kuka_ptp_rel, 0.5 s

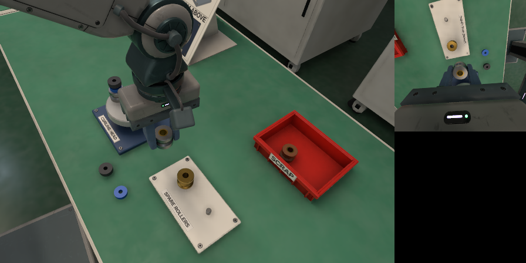R joints 53 28 47 109 -25 54 -85, 507 -136 131, 0 0 -100, -100 0 0, 33. Torso joints 479. Base. Camera 398 -412 528, 33 51 -79, 87 -48 5

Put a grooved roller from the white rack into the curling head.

PTP_REL {A1 -5.96, A2 -4.26, A3 1.98, A4 4.76, A5 2.58, A6 -1.47, A7 7.72}
GRIP(25.3)
